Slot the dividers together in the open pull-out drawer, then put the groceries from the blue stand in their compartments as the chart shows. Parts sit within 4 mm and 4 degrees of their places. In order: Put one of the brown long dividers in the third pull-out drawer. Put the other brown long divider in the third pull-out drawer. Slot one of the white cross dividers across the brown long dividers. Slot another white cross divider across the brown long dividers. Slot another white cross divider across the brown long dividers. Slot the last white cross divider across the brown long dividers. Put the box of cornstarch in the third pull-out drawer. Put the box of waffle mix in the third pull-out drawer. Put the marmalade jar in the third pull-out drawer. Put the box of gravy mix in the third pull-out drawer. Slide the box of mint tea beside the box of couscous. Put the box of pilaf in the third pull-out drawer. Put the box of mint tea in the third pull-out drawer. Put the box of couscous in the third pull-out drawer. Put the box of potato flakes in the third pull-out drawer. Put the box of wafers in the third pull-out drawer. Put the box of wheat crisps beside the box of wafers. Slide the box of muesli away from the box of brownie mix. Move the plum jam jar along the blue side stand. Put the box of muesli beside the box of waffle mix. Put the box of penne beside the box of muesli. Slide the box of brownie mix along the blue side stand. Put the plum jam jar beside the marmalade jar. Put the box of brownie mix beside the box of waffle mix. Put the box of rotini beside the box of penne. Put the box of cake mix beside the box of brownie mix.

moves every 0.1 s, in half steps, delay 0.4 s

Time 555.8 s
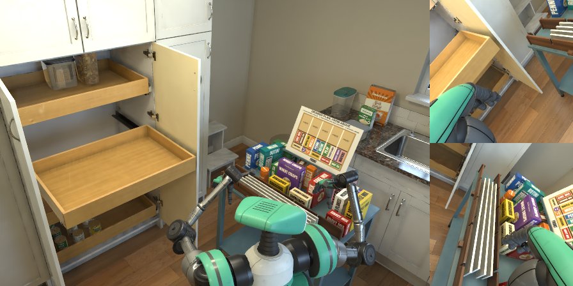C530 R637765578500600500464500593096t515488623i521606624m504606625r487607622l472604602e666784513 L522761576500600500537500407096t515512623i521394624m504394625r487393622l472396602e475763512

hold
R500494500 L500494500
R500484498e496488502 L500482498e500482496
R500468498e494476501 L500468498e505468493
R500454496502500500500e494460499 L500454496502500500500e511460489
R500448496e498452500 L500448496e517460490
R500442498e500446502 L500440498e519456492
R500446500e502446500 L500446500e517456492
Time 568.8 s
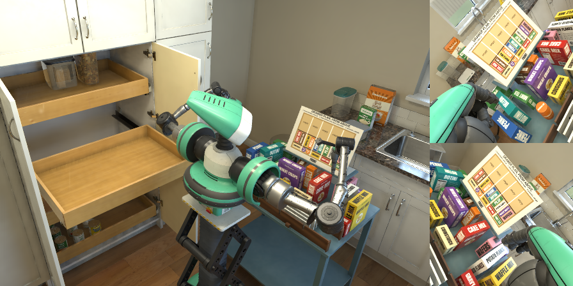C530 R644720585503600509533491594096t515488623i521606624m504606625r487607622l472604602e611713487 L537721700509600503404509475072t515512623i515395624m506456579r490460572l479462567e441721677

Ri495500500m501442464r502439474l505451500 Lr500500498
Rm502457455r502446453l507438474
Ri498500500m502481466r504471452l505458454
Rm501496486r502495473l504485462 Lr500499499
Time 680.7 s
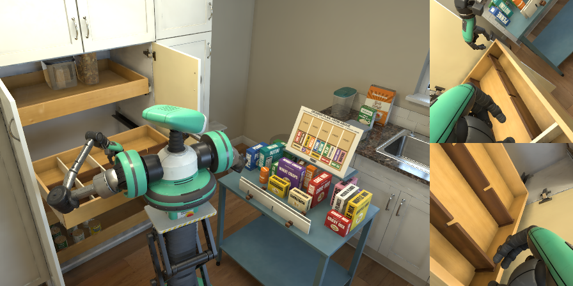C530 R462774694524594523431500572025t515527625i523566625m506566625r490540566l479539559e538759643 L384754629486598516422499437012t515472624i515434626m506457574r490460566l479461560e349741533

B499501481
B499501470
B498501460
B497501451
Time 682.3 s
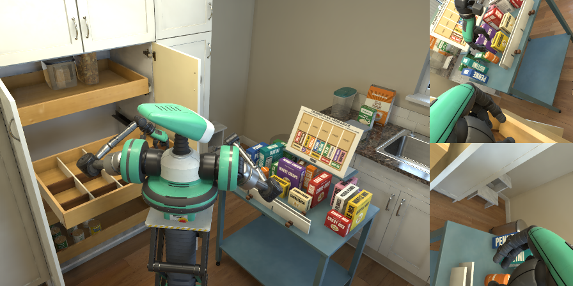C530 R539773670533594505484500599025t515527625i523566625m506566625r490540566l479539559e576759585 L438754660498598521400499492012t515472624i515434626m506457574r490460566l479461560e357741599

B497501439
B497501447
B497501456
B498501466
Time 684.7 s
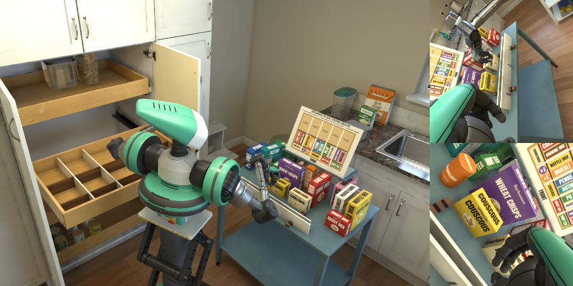C530 R590798645526594478564500577009t515537623i524561625m506560624r490540565l479539559e566765552 L478754662506598520405500531012t515472624i515434626m506457574r490460566l479461560e381741640

hold
hold
hold
R500518498
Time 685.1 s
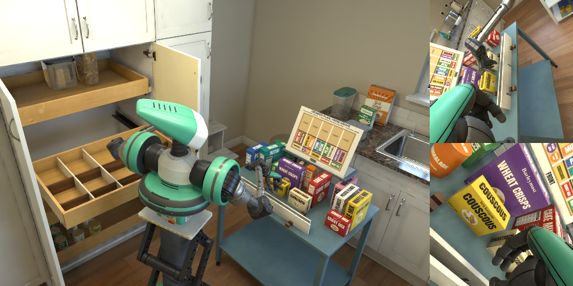C530 R594810649523594474573500568015t515532624i523562626m506562625r490540566l479539560e561766560 L478754663506598520405500531012t515472624i515434626m506457574r490460566l479461560e381741640

R500536498
R500546498500502500500
R502542500
R500538500
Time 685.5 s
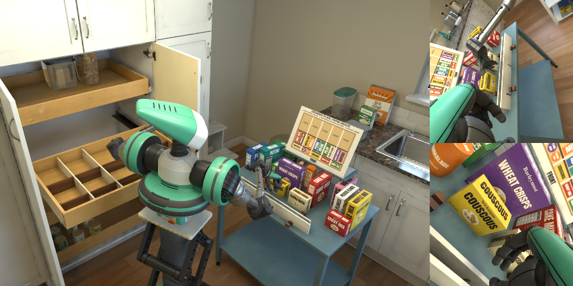C530 R594811649524594475573500568015t515532624i523562626m506562625r490540566l479539560e561766559 L478754662506598520405500531012t515472624i515434626m506457574r490460566l479461560e381741640

R500530500
R500518500
hold
hold
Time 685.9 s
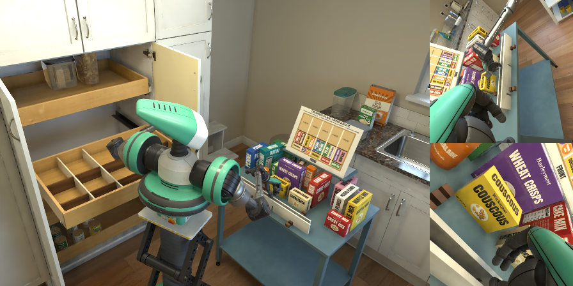C530 R595820649524594475574500567015t515532624i523562626m506562625r490540566l479539560e559767560 L478754662506598520405500531012t515472624i515434626m506457574r490460566l479461560e381741640

Rt500499500
Rt500502500i500497500m500497500
Rt500504500i500495500m500495500
Ri500494500m500495500
Rt500504500i500494500m500495500
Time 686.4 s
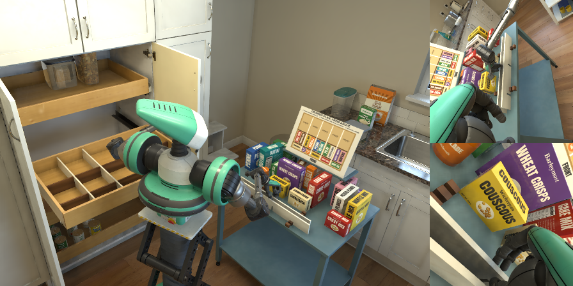C530 R594823649524594475574500568015t515532624i523562626m506562625r490540566l479539560e558768560 L478754663506598520405500531012t515472624i515434626m506457574r490460566l479461560e381741640

R500500500t500499500i500494500m500495500
Ri500497500m500495500
Rt501505499i500497499m500499499
Rt502514496i499496498m500498498r500500498l500500498
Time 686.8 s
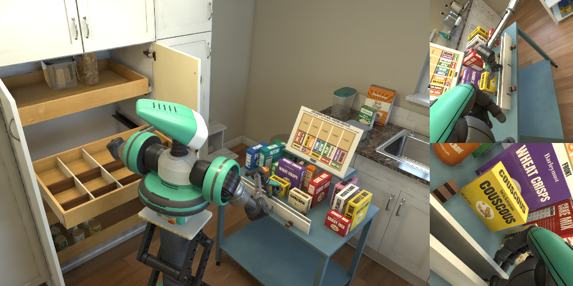C530 R594823649524594475574500568007t515535624i523557626m506557625r490540566l479539560e558768560 L478754662506598520405500531012t515472624i515434626m506457574r490460566l479461560e381741640

Rt502520493i498493496m499495496r500500497l501500497
Ri498492496m499493496r500500497
Rt502517494i498490496m499492496r500500497l501501497
Rr500500497
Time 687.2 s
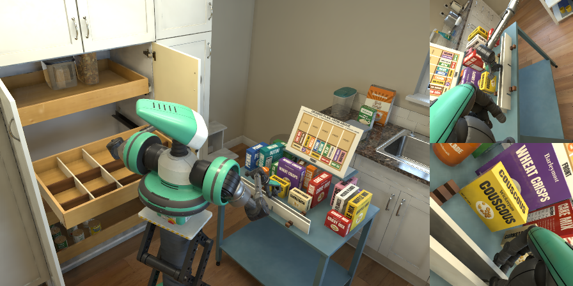C530 R594823649524594475574500567005t515534624i524554626m507555625r490540566l479539560e558768560 L478754663506598520405500531012t515472624i515434626m506457574r490460566l479461560e381741640

Rr500500497l500500498
Rr500500497l500500498
hold
Rr500501497l500501498
hold
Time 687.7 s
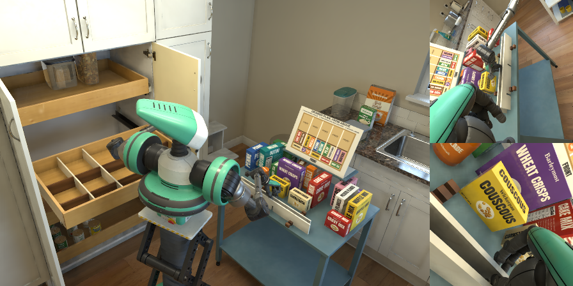C530 R594823649524594475574500567003t515537624i524555626m506555625r490540561l479540555e558768560 L478754663506598520405500531012t515472624i515434626m506457574r490460566l479461560e381741640

hold
R500494500r500501499l500501499
R500476500
R500452500
R500426498r499501499l500500499e521486496
R496408498500498500500
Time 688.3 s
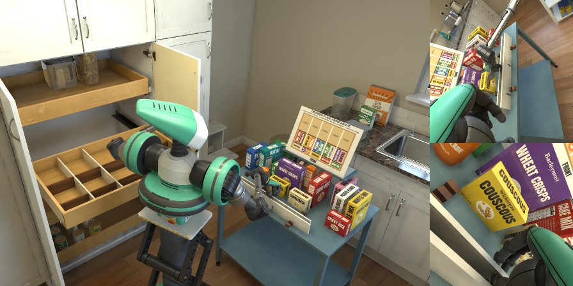C530 R594823649524594475574500567003t515537624i524554626m506555625r490541557l479541552e558768560 L478754663506598520405500531012t515472624i515434626m506457574r490460566l479461560e381741640

R486400498500490500500
R470404497500482500500
R456424495500472500500
R446444494500466500500
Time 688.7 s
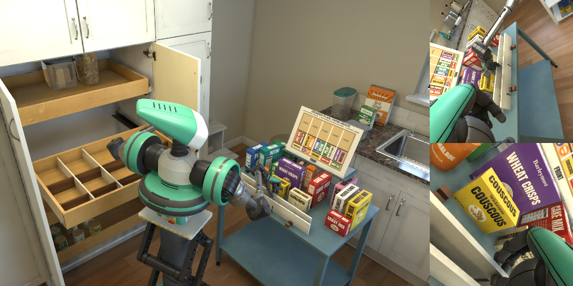C530 R594815649524594475574499567003t515537624i524554626m506555625r490542556l478542551e560767559 L478754663506598520405500531012t515472624i515434626m506457574r490460566l479461560e381741640

R441458491500462500500
R438460493502460500500
R438462493502460500500
R438464493500460500500
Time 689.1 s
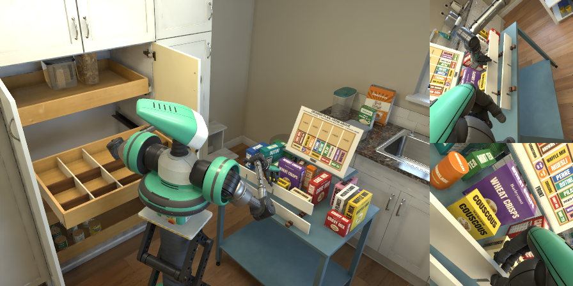C530 R589796649527594479565498576003t515537624i524554626m506555625r490542556l478542551e564765556 L478754663506598520405500531012t515472624i515434626m506457574r490460566l479461560e381741640

R440462493500462500500e516492484
R440462493502462500500e516490486
R440462493502462500500
R438462493500460500500
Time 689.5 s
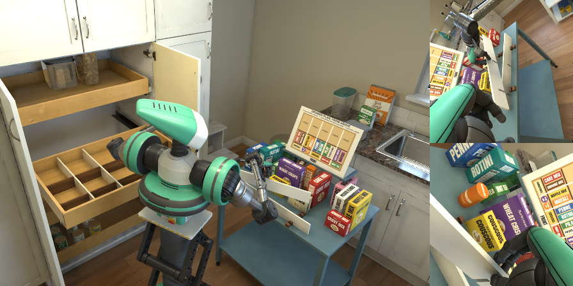C530 R577788648532594488542497591003t515537624i524554626m506555625r490542556l478542551e566765551 L478754663506598520405500531012t515472624i515434626m506457574r490460566l479461560e381741640

R440462493500460500500
R440462493502462500500
R442462493502462500500
R444464493502464500500
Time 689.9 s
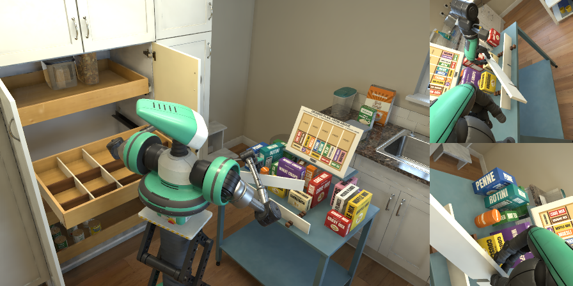C530 R565781647534594498516496599003t515537624i524554626m506555625r490542556l478542551e569763548 L478754663506598520405500531012t515472624i515434626m506457574r490460566l479461560e381741640

R454470495500470500500
R466478496500478502500
R482486498500488502500
hold
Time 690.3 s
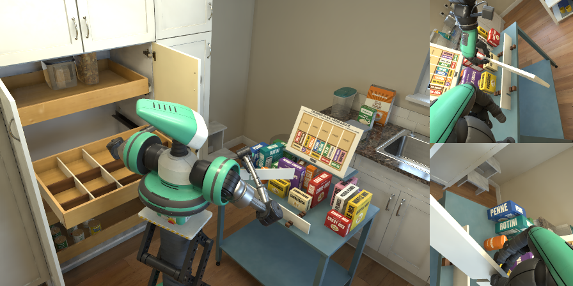C530 R553773646534594508489495599003t515537624i524554626m506555625r490542556l478542551e570762547 L478754663506598520405500531012t515472624i515434626m506457574r490460566l479461560e381741640

hold
hold
hold
hold
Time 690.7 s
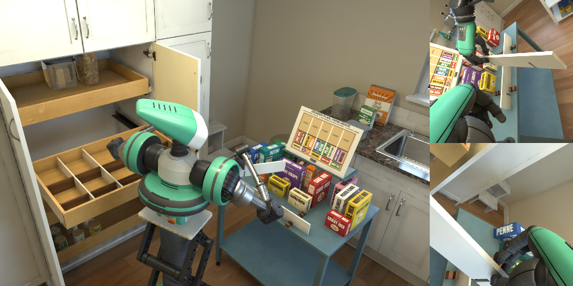C530 R545769645531594514473495596003t515537624i524554625m506555625r490542556l478542551e571761549 L478754663506598520405500531012t515472624i515434626m506457574r490460566l479461560e381741640

B499500505
B496499514
B493499525
B491498535
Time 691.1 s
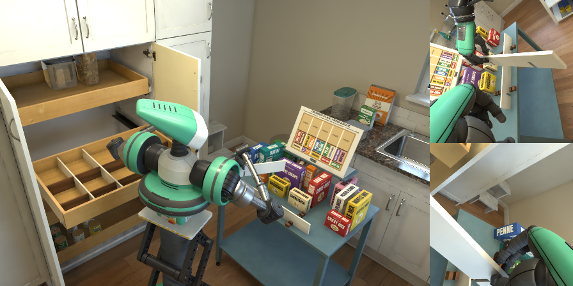C530 R545768645531594514473495596003t515537624i524554625m506555625r490542556l478542551e571761549 L478754663506598520405500531012t515472624i515434626m506457574r490460566l479461560e381741640

B489498545
B486497554
B484497563
B482496570
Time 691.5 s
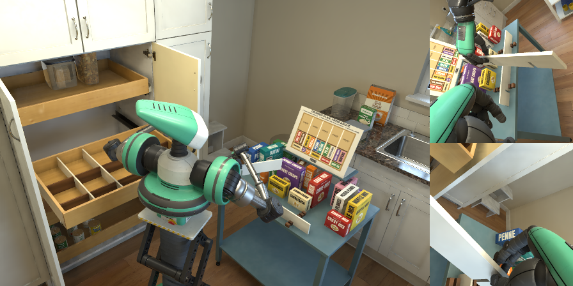C530 R540769647530594515468495595003t515537624i524554625m506555625r490542556l478542551e571761551 L472754661505598520404499527012t515472624i515434626m506457574r490460566l479461560e378741635

B480495576
Ri497490496r500501500 B479495580
B479495583
B478495585
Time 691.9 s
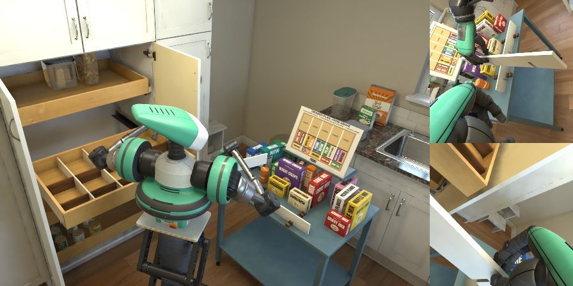C530 R523769652528594520453495588003t515537624i524554625m506555625r490542556l478542551e569761561 L454754655502598521401500511012t515472624i515434626m506457574r490460566l479461560e366741616

B478495586
B478495585
B479495582
B480495578
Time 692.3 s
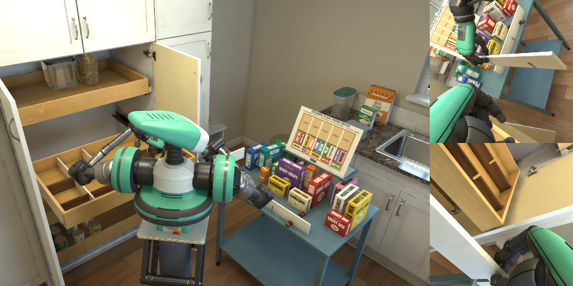C530 R498768653522594526434495575003t515537624i524554625m506555625r490543556l478542551e563761575 L430754640497598521401500488012t515472624i515434626m506457574r490460566l479461560e353741583

B482496573
B483496566
B485497559
B487497550
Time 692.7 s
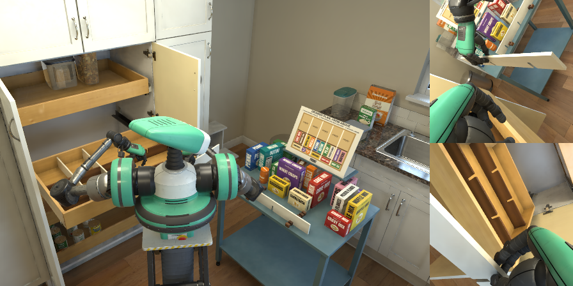C530 R472768648516594530418495558003t515537624i524554625m506555625r490543556l478542551e554761588 L409754620492598519406500465012t515472624i515434626m506457574r490460566l479461560e348741545

B489498541
B492498530
B495499520
B498500510
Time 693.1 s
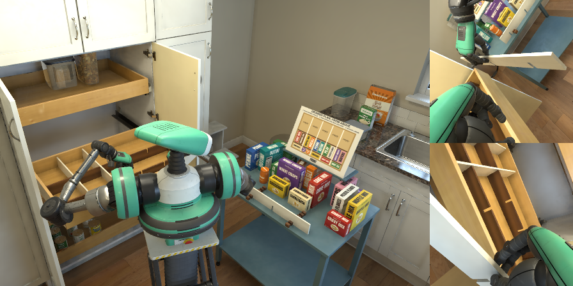C530 R452768640509594533409495540003t515537624i524554625m506555625r490543556l478542551e543761599 L396754599489598518415500447012t515472624i515434626m506457574r490460566l479461560e352741510

B502499505
B509495507
B516490513
B522487519
